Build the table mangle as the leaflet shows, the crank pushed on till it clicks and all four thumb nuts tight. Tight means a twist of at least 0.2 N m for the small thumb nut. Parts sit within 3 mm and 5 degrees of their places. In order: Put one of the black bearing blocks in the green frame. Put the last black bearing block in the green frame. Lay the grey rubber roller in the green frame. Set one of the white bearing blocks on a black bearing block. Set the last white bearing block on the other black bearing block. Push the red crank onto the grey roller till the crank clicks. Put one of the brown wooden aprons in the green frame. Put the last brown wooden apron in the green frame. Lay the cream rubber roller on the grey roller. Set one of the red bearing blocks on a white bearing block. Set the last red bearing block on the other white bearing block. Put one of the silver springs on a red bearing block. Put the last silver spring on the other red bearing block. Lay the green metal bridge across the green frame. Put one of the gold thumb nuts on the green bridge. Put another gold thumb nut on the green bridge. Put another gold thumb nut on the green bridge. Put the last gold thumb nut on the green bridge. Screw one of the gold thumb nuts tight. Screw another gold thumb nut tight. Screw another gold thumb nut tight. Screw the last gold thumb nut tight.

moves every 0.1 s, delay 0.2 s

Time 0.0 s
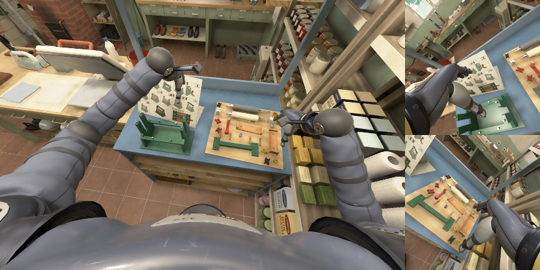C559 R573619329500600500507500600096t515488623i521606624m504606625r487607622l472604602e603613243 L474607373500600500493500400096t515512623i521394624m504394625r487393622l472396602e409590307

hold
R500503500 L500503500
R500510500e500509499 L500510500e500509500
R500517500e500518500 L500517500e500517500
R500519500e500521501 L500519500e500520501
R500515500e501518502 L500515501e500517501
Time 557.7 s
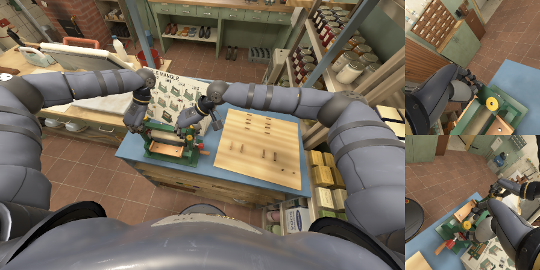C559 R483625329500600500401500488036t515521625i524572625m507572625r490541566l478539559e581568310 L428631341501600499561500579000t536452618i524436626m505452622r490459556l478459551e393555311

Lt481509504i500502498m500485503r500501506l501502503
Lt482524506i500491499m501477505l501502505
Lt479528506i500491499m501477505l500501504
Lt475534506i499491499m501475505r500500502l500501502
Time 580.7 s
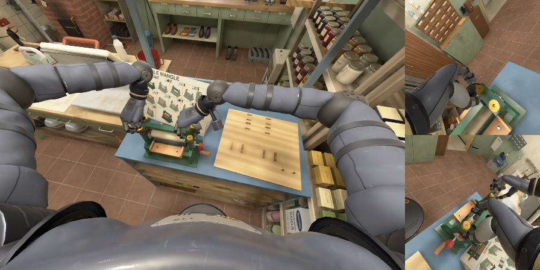C559 R483624329500600500401500488036t515521625i524572625m507572625r490541566l478539559e582567310 L430624340500600500548499588036t514479625i524428625m507427625r491460565l479461560e392551310

L515500490500471500500
R500498501500502500500 L515498492500472499500
R501498504500505500500 L514499494500472499500e491501493
R502498508500511500500 L513500495500472500500
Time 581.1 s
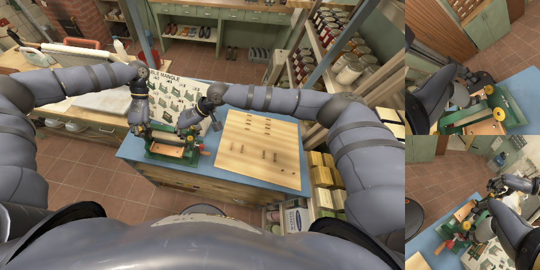C559 R484626329500600500401500488036t515521625i524572625m507572625r490541566l478539559e582568310 L436625336500600501506499600035t515478625i524428625m507427625r491460566l479461560e390555307

R503497513500518500500 L513499497500471500500
R504497516500523500500 L513499498500471499500
R504497517500525500500 L512499500500472499500
R503498517500525500500 L512499502500472499500
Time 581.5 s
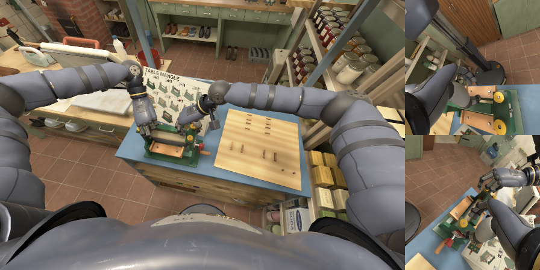C559 R484624332500600500400500505036t515521625i524572625m507572625r490541566l478539560e584567309 L441624335500600501468499595035t515478625i524428625m507427625r491460566l479461560e386554305

R503500517501524500500 L511499504500472499500
R503502514501520500500e498500501 L510500506500472500500
R502505510500514500500 L510500507500471500500
R502505506500508500500 L509499508500471499500
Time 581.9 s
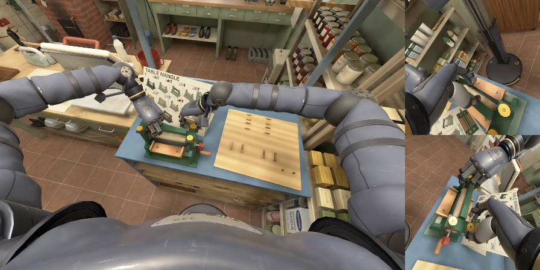C559 R486624341500600500411500545036t515521625i524572625m507572625r490541566l478539559e585566309 L447624336500600500427500568035t515478625i524428625m507427625r491460566l479461560e381556299

L507499508500472499500e491496490
R500500500500501500500 L505499509501472500500
L503499510501472500500
L501500510500472500500
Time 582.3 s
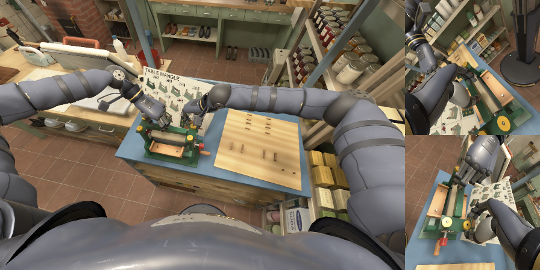C559 R487625343500600500416500554036t515521625i524572625m507572625r490541566l478539559e584566309 L451623340500600500405500530035t515478625i524428625m507427625r491460566l479461560e376555295

L500500511500471500500
L499500511500471500500e493493491
L497499511500472500500e494492492
L495499511501472500500e495493493
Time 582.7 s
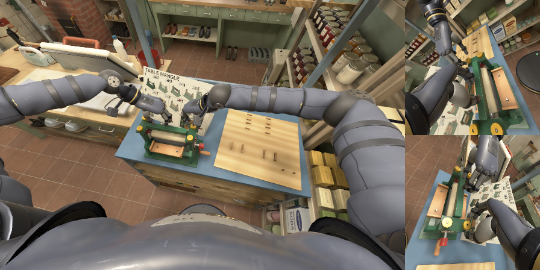C559 R487625343500600500416500554036t515521625i524572625m507572625r490541566l478539559e584566309 L451624344500600500401500486035t515478625i524428625m507427625r491460566l479461560e373553290

L493500511501471500500e496494494
L492500510500471499500e496495494
R500499500 L491500509500471499500
L489500508500471500500
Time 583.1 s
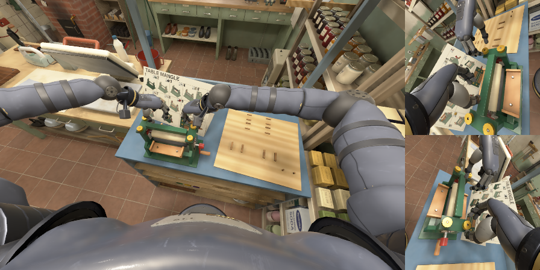C559 R487625343500600500416500554036t515521625i524572625m507572625r490541566l478539559e584566309 L449623350500600500416500446035t515478625i524428625m507427625r491460566l479461560e371550288

L488500507500471500500
L486500506500471500500
L484500505500471500500
L483500504500471500500
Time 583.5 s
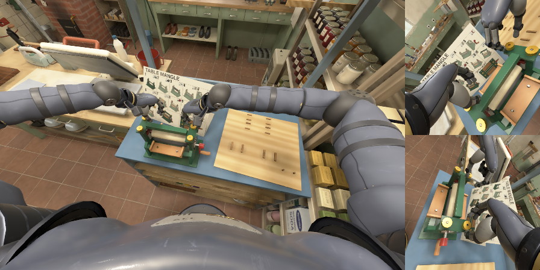C559 R487625343500600500416500554036t515521625i524572625m507572625r490541566l478539559e584566309 L444623353501600500447500415035t515478625i524428625m507427625r491460566l479461560e370551285

L483500503500471501500
L483500503500472501500e502500504
L484501503500473500500
L486502503500477500500
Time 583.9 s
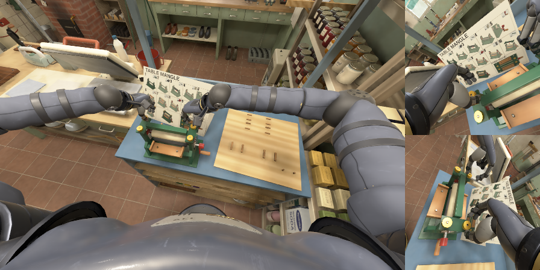C559 R487625343500600500416500554036t515521625i524572625m507572625r490541566l478539559e584567309 L436624355500600500489500401035t515478625i524428625m507427625r491460566l479461560e370553285

L490504501500483500500
L494505500500490500500
hold
hold
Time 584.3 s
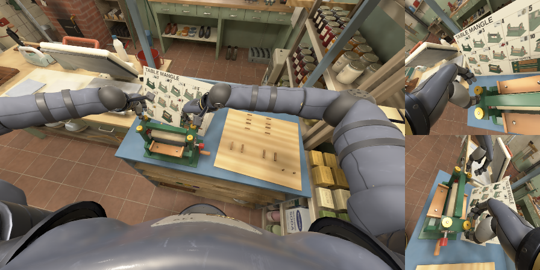C559 R487625343500600500416500554036t515521625i524572625m507572625r490541566l478539559e584566309 L431624356500600500518500402035t515478625i524428625m507427625r491460566l479461560e370554286

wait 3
R501500500
hold
hold
R500500500
hold
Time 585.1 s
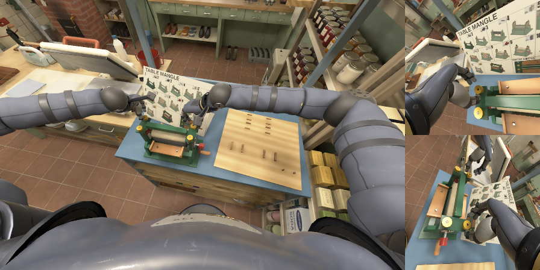C559 R487625343500600500416500554036t515521625i524572625m507572625r490541566l478539559e584566309 L430625356500600500521500402035t515478625i524428625m507427625r491460566l479461560e371554287

R500501500 L500501500
R500505500 L501504500
R500509499 L501508500499500500500
R500510499 L501510500
R500509500 L501509500
R500506500 L500505500
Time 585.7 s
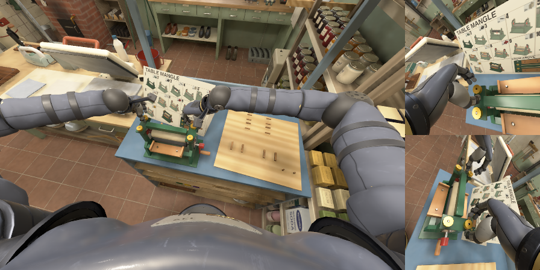C559 R487628343500600500416500554036t515521625i524572625m507572625r490541566l478539559e584568309 L431628356500600499521499402035t515478625i524428625m507427625r491460566l479461560e371555288

L500502500
hold
hold
Rt500505500i500496500m500496500 Lt500495500i500504500m500505500
Rt500506500m500495500 Li500505500
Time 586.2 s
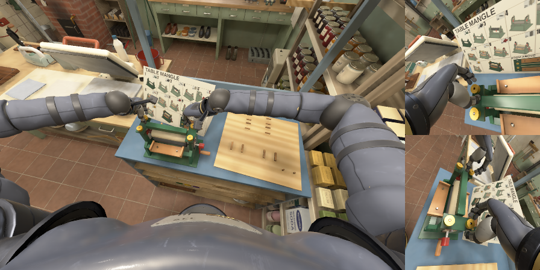C559 R487630343500600500416500554036t515521625i524572625m507572625r490541566l478539559e584569309 L431629356500600500521499402035t515478625i524428625m507427625r491460566l479461560e372556288

Rt500506500i500495500m500495500 Lt500495500i500505500m500505500
Rt500506500i500495500m500495500 Lt500495500i500505500m500505500
Rt500505500i500495500m500495500 Lt500495500i500505500m500505500
Rt500500499i500495500m500495500 Lt500495500i500505500m500505500
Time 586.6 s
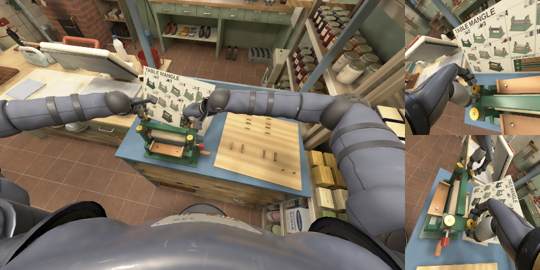C559 R487630343500600500416500554024t515527625i524567625m507567625r490541566l478539559e584569309 L431629356500600500521499402024t515473625i524434625m507433625r491460566l479461560e372556288

Ri500495500m500495500 Lt500501500i500503500m500506500
Rt501504499i499500500m500499499 Lt500495498i499502499m499502499
Rt501511498i499498499m500497498r500500499l501500499 Lt501487496i499505498m499504497r499500498l500499498
Rt502518496i499496498m499495497r500500497l501500497 Lt502480494i499507497m499506496r499500497l501500497
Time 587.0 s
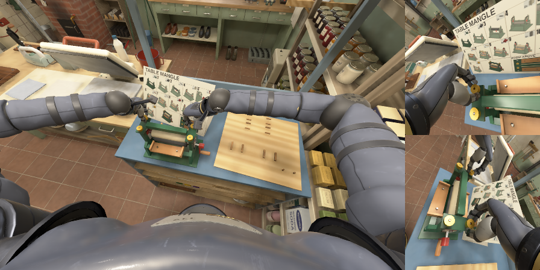C559 R487630343500600500416500554021t515527624i524563626m507563626r490541566l478539559e584569308 L431629356501600500521500402020t515472625i524437626m507438626r491460566l479461560e372556288

R500500499500503500500t502520494i499493497m499493497 L500499499500503501500i499508498m500507497l501500497
R500500500500519500500i499492498m499492497r500500497e496513497 L500499500500519500500r500500497l501500497
R499499500500536500500i499492498r500500497l501501497 L500500500500536500500r500500497
R499499500500539500500t502517495 L500500500500539500500l500500498e491488486
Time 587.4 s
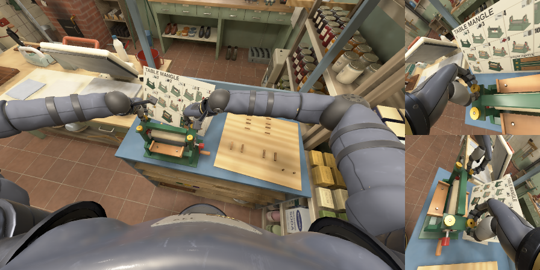C559 R487630343500600500419500559018t515531624i524563625m506563625r490541563l479539557e584569309 L431630356500600499515499401017t515469624i524436625m506437625r490460563l479461557e371556288

R499499500500534500500r500500497 L500500500500534499500t501484495i498509497r500499497l500500498
R500499501501530500500r500501497l500500498 L500500500500530499500
R500499500501529500500 L500500499500529500500r500499497l500499498
R500499500500528499500e476508503 L500500499500528500500
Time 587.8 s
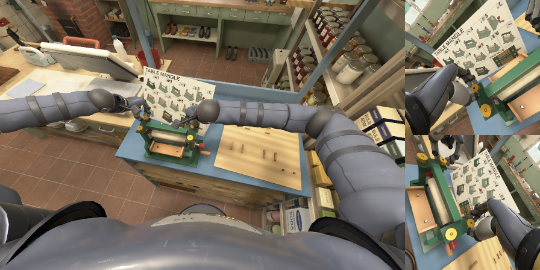C559 R487630343500600500466500594018t514530624i524563625m506563625r490541559l479540554e576579308 L431630356500600499457499410017t515469624i523436625m506438625r490459559l479460554e368551282

R500499500500527499500r500501498l500501498 L500500500500527500500
R500499500500526499500 L500500500500526500500r500499498l500499498
R500499500500526500500e475506501 L500500500500527500500e503511504
R500499501500531500500t502517495r499501499l500501499 L500500500500531500500e505519507
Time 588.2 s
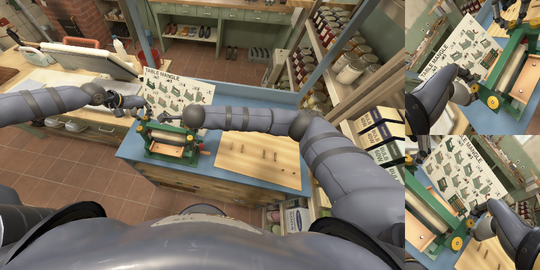C559 R487630343500600499508501600018t514530624i524563625m506563625r490542557l479540552e566584309 L431630356500600499424499435017t516469624i523436625m506438625r490459557l478459552e368550283

R500499501500537499500 L500499500500537500500e509523512
R500499500500536499500e465505498 L500499500500537499500
R500499500500522499500 L500499499500523499500
L501499499t500484495r500499500l500499500
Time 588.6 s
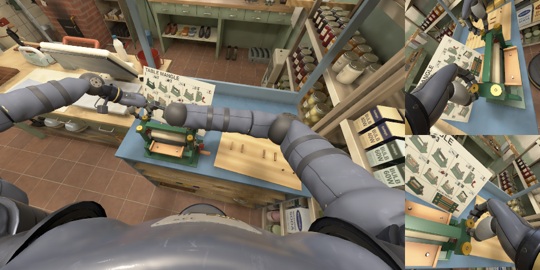C559 R487630343500600499556501583018t514530624i524563625m506563625r490543556l478541551e552587308 L431630356500600499402500481017t516469624i523436625m506438625r490458556l478459551e372558288

R501499499
Rt502515496i499494498m500493497
R501499500501499500500t501509498i499497499m500496499e502496502 L501499499500499500500t500489497i499507498m500505498
R501498500501495500500t500503500i500499500m500499500e507489506 L500498499500495500500t500497499i500502499m500501499
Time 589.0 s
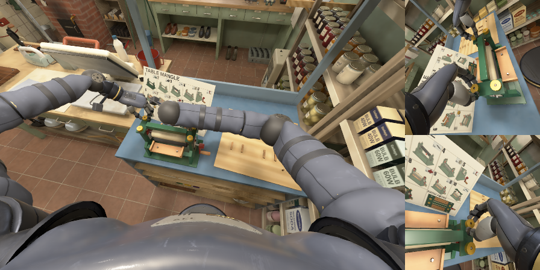C559 R487630343500600499561500579018t514530624i524563625m506563625r490543556l478541551e550587308 L431630356500600500401500487017t515469624i523436625m506438625r490457556l478458551e373559289

R501498500500488500500t500499500i500501500m500501500e513485508 L500498499500488500500t500501500i500499500m500499500
R501498499499476500500t500498500i500502500m500502500 L500498500500477501500t501502500i500498500m500498500
R500499499499466500500t500498500i500504500m500504500 L500498500500467501500t501503500i500496500m500497500
R501499499500464501500t500496499i500505500m500505500e534487502 L501499499500464500500t501505500i500495500m500496500r500501500l500501500
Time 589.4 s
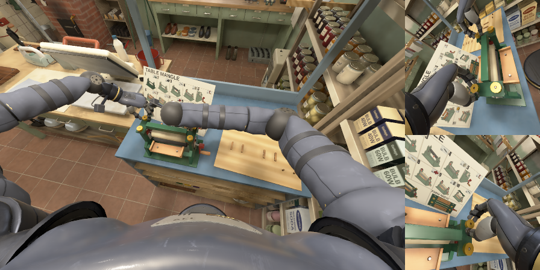C559 R487629343501600500544500590022t514527625i524564625m506564625r490543556l478541551e556582310 L431629356500600499405499468021t514471624i524434625m506435625r490457556l478458551e371557285

R501500499500467501500t500494500i500507500m500506500r500498503l500499501e532492499 L501500498501467500500t500507500i500494500m500494500r500500503l501502503
R501500499500470500500t501495500m500505500r500498507l501498505 L501500499500470500500i500496500m500495500r500501504l501502505
R500500500500470500500t501497500r500500505 L501500500500471500500t500503500r500502507l501501504e497505493
R500500500499469501500r500500503 L500500500500469500500l501502503e498516492
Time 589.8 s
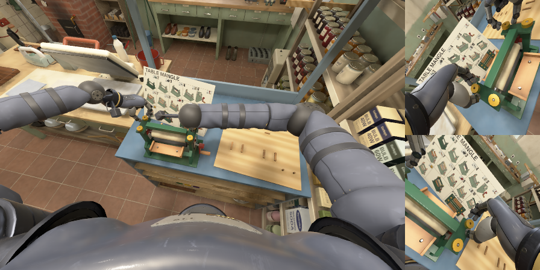C559 R487629343501600500495500600033t514522625i524571625m506571625r490541559l478540552e569578311 L431629356500600499433499426034t515477624i524428625m506430625r490458558l478460553e367554281

R500500500499467501500r500500502l500501503 L500500500500467500500r500500504l500501504e500519495
R500500499500466501500r500500502l500500503 L500500501501465500500r500500502e504520501
R501501499500463501500r500500502 L501500501501462501500r500500502
R501502500499459500500r500500502 L500501501500459501500r500500502l500500501
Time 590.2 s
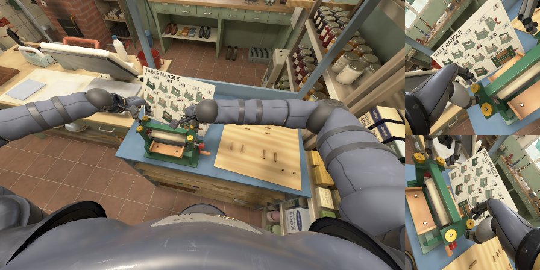C559 R487630343501600500447500585035t515522624i524572625m506572625r490541563l478540557e580573309 L431630356500600499476499403035t515478624i524428625m506428625r490459564l478461558e367562279

R501501501499468500500l500500501 L500501501500467500500
R500500502500485501500 L500501501500484500500
Rr500499501 L500501500500496501500
hold
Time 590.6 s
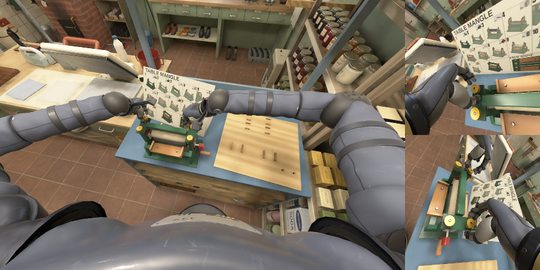C559 R487630343501600500416500554035t515522624i524572625m506572625r490541565l478539559e583567309 L431630356501600500521500402035t515478624i524428625m506428625r490459566l478461559e371567283

hold
hold
hold
L501501501
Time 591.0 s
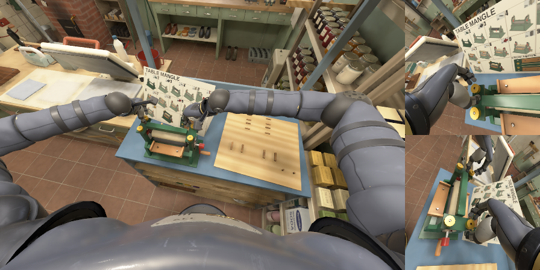C559 R487630343500600500416500554035t515522624i524572625m506572625r490540566l478540559e584568309 L431630356500600500521500402035t515478624i524428625m506428625r490459566l478461559e371567284

hold
hold
hold
Rt500501500i500499500m501499500 Lt500499500i500501500m500501500
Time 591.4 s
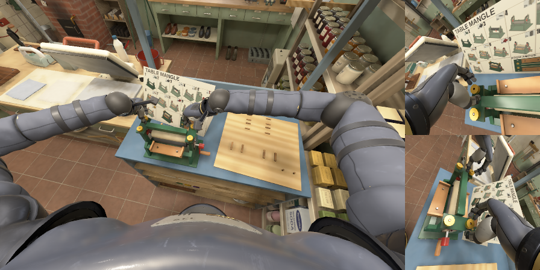C559 R487630343500600500416500554035t515522624i524572625m506572625r490540566l478540559e584568309 L431630356500600500521500402035t515478624i524428625m506428625r490459566l478461559e372567284

Rt500505500i500495500m501495500 Lt500495500i500505500m500505500
hold
Rt500505500i500495500m500494500 Lt500495500i500505500m500505500
Rt500504500i500495500m500494500 Lt500496500i500505500m500505500
Rt500504500i500495500m500494500 Lt500496500i500505500m500505500
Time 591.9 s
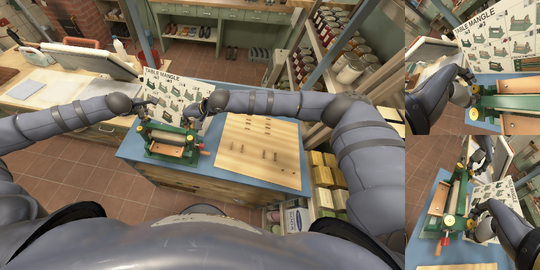C559 R487630343500600500416500554027t515526624i524568625m507568626r490540566l478540559e584568309 L431630356500600500521500402027t515474624i524432625m506433625r490459566l478461559e371567284

Rt500505500i500495500m500494500 Lt500499500i500505500m500505500
Rt500499500i500495500m500499500 Lt500501500i500505500m500501500
Rt500504499i499498500m499497499 Lt500495499i500502499m500502499
Rt501511497i499496498m499494497r500500498l501500499 Lt501487496i499504498m500505497r500500497l501499498
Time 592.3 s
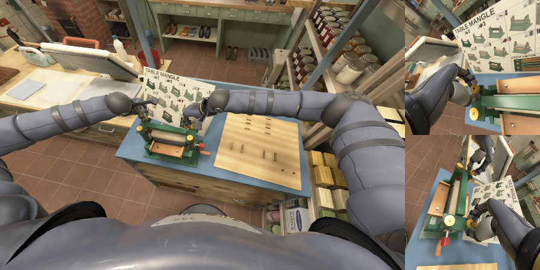C559 R487630343500600500416500554021t515527625i524562626m507563626r490540566l478540559e584568309 L431630356500600500521500402021t515473625i524437626m506437626r490459566l478461559e372567284

Rt501518495i499494497m499492496r500500497l501500497 Lt501483495i499505498m500506497
R501501499500512500500t501514496i499495498m500493497 L501499499500512500500t501488497i499505499m500505498l501499497
R501500499499530500500i499494498r500500497e494519497 L500499500500530500500t501488497i499506498r500500497
R500500500500540500500m500492497r500500497l501501498 L500499499499540499500m500506498l500500498
R500500500501539500500t502514496i499493498m500491497l501501498 L500499499500539499500t501487497i499507498r499500497l500500498e491483489
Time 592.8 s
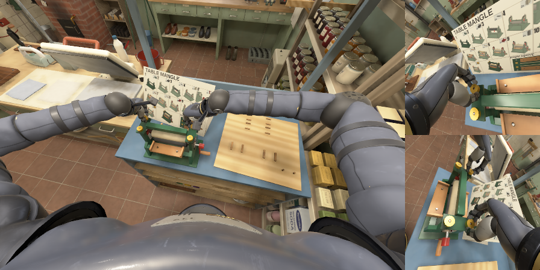C559 R487630343500600499424501565018t515530624i524562625m506563626r490540563l479540556e583571308 L431630356500600500507500400018t515470624i524437625m506438625r491459563l479460557e369565281

R500499500501535500500t502516495i499492498m499490496r500500497l500501498 L500499499500535499500t501486496i499508498m499507497r499500497l500500498
R501500499500533500500t502518495l500500498 L500499499500533500500t501484495i498509497m499508497l500499498
R501500499500533499500r500501497l500500498e473509503 L501500500500532500500r500499497l500499498
R501500499500532499500t502515496i498493498m500491497l500501498 L500500500500532499500l500499498
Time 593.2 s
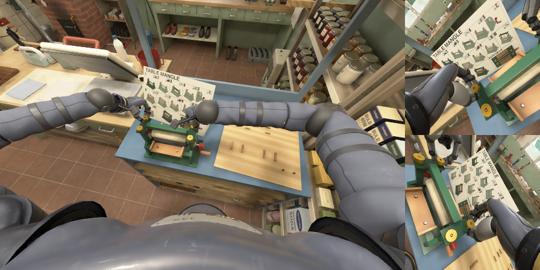C559 R487630343499600500471500596018t515529624i524562625m506563626r490540560l479541554e574579308 L431630356500600499452499412018t516470624i524436625m506438625r490460560l479460554e367560278

R500500500500532499500t502512497i498494498m500492497r500501498l500501498 L500499500500532499500t500486496i499508498m500506498r500499498l500499498
R500500500500534499500r500501499 L500499500500534500500t500484495i499509497m500507497r500499498
R501500499500537499500t501512497i499494498r500501499e464510499 L500499500500538500500
R501500499500538500500t501515496i499493498m500491497e465504500 L501499500500539499500i499510497r500499499
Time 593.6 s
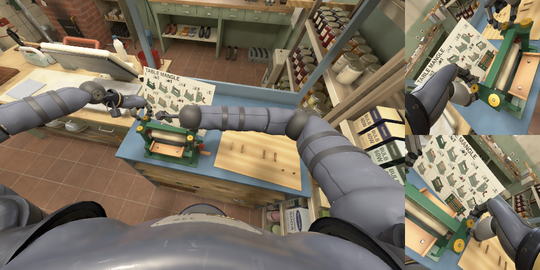C559 R487630343500600500514500599018t515530624i524562625m506563626r490541557l478541552e564583309 L431630356500600499420500440017t516470624i523436625m505438625r490459557l478459552e368560280

R500500499500525500500t501513496m500492497r500501499 L501499499500526499500t499485495
R500500499500509499500t501512497i499494498r499501499 L501499499500510500500
Rt501514496i499493498m499491496
Rt502515496m499490496 Lt499487496i498508498m501505498r500499500
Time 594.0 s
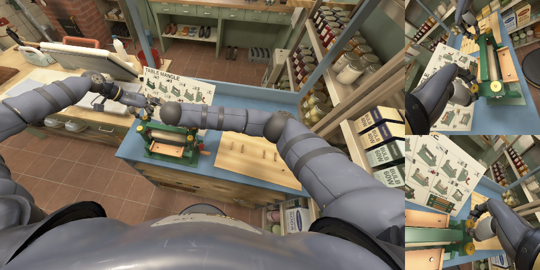C559 R487630343500600500561500579018t515530624i524562625m507563626r490542556l478541551e551585308 L431630356501600499401501487017t516470624i524437625m505439625r490458556l478458551e373564287

Rt502517495i498491498r500501500 Lt499489497i499506499m501504499
Ri498491497
Rm500490496 L500498499
Rt501517495
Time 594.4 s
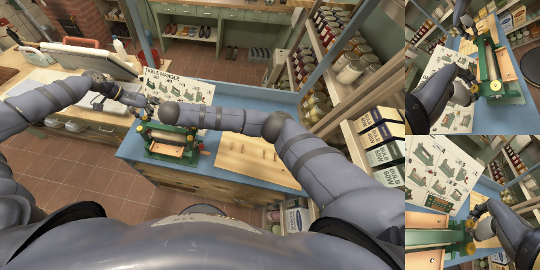C559 R487630343500600500561500579017t515530624i524562626m506563626r490543556l478542551e550585309 L431630356500600499401500487018t516470624i524437626m506438625r490457556l478458551e373564288

hold
Lt500487496i498507497m499506497
hold
Lt500486496i498508497
R501499499500498500500t500510498i499495499m500494498e503495502 L500498499501498500500t500492498i500505499m500503499
R501498499500493500500t500501500i500499500m500499500e508488506 L500497499501493500500t500499500i500501500m501500500
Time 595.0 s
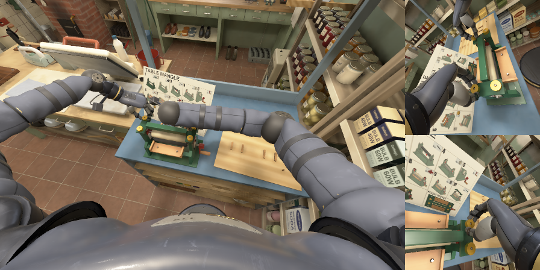C559 R487630343500600500561500579017t515530624i524562625m507563626r490543556l478542551e550585309 L431630356500600499401500487018t515470624i523437625m506438625r490457556l478458551e373564287

R501498499500485501500t500499500i500501500m500501500e516483508 L500497499500485500500t500502500i500499500m501499500
R501498499500472501500t500498500i500502500m500503500 L500497499500472501500t501503500i500497500m500498500
R500499499500464500500t500497499i500504499m500504499 L500498499500464501500t501504500i500496500m500497500
R500499499500464500500t500493499i500507499m500508499r500499502l500499501 L500500498500464500500t500507500i500492500m500492500r500501502l500501501
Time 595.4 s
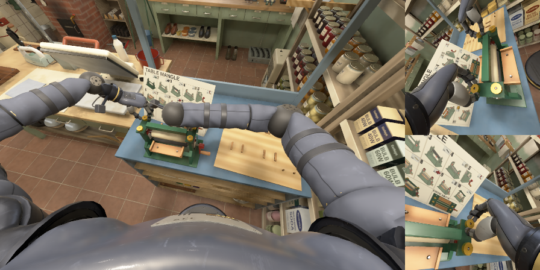C559 R487630343500600500539500592022t515527625i524564626m507564626r490543556l478542551e558579311 L431629356500600500407499463022t515472624i524435626m507436626r490457556l478458551e370562283

R500499499500466500500t500494500i500508500r500497503 L501500499500466500500t500505500i500494500m500492499r500503503l501502503
R500500500500468501500t500496500i500505500r500497504l501498505 L501500500500468500500m500495500r500502506l501503504e496503491
R501500501499467501500r500499506l501499504 L501500500500467500500t500501500r500500504l501501505e498511492
R501500501499465500500r500500505 L501501499500465500500r500500503e502520495
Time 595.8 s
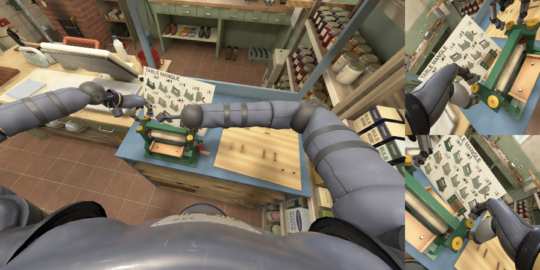C559 R486629343500600500487500599035t515521624i524572625m507572625r490540559l478540553e571575311 L431629356500600499438499422035t515478624i524428626m506428625r490459559l479460554e367560278

R501499500500464501500r500499503l500500502 L501500500500463500500r500500502l500501503e505524499
R501500500500462501500r500500502l500500502 L500500501500460500500r500500502l500500502
R501502500499459500500r500500502 L499501501501458501500r500500502l500500502
R500501502499466501500l500500502 L500502501501465501500r500500502
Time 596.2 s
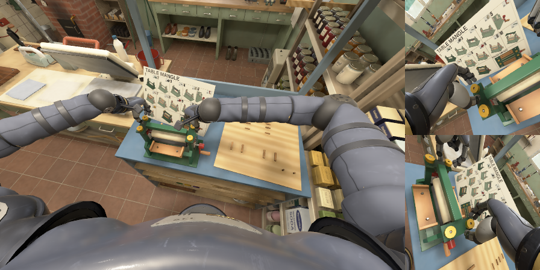C559 R487630342501600500436501577036t515521624i524572625m507572625r490540564l478539557e581569310 L431629356501600499490499401036t515478624i524428626m506428626r490459563l479461558e368569278

R500500503500483502500 L500501501500482501500
R500500501500496501500r500500501 Lr500500502
Rl501500501 Lr500501501
hold
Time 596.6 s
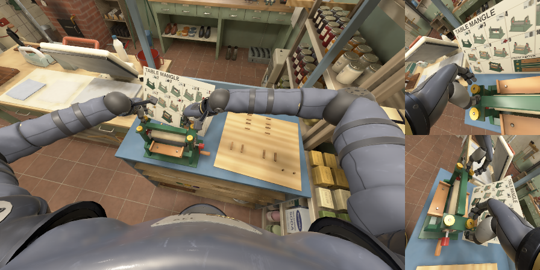C559 R487630343500600500416500554036t515521624i524572625m507572625r490540566l478539559e583565309 L431629356500600500522500402036t515478624i524428626m506428626r490459565l478461559e372573281

hold
hold
L501501501
hold
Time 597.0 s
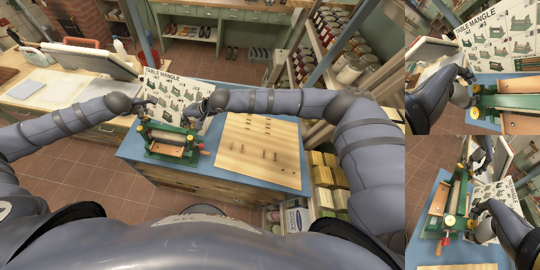C559 R487630343500600500416500554036t515521624i524572625m507572625r490540566l479539559e584565310 L431630356500600500521500402036t515478624i524428626m506428626r490460566l478461559e372573282

hold
hold
Rt500504500i500496500m500495500 Lt500495500i500506500m500506500
hold
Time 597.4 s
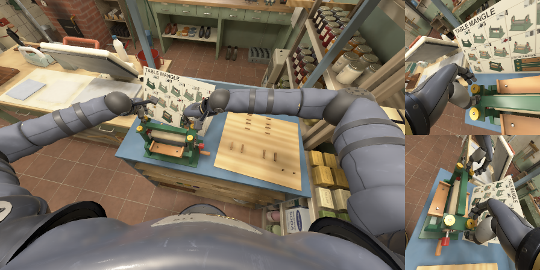C559 R487630343500600500416500554036t515521624i524572625m507572625r490540566l479539559e584565310 L431630356500600500521500402036t515478624i524428626m506428626r490460566l478461559e372574282

Rt500504500i500496500m500495500 Li500506500m500506500
Rt500504500i500496500m500495500 Lt500496500i500506500m500506500
Ri500496500m500495500 Lt500497500i500506500m500506500
Rt500503500i500496500m500495500 Lt500496500i500506500m500506500
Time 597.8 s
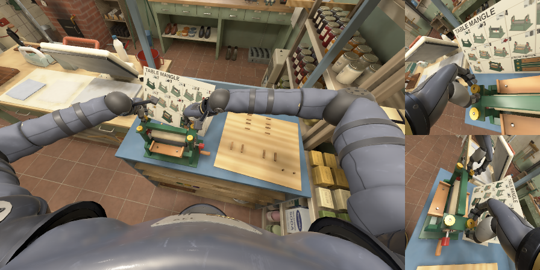C559 R487630343500600500416500554026t515526624i524567625m507566625r490540566l479539559e584565310 L431630356500600500521500402024t515473624i524435626m506435626r490460566l478461559e372574282

Rt500504500i500496500m499500500 Lt499500500i499502499m500502499
Ri500496500 Lt500494498i499504498m500504498
Rt499499500i500496500m500501500 Lt501487496i498507497m500506496r500500497l501500497
Rt500505499i499498500m500496499r500500499 Lt502483495i498509497m499508496
Rt501511497i499496498m500493498r500500497l500500498 L500500499r500500497
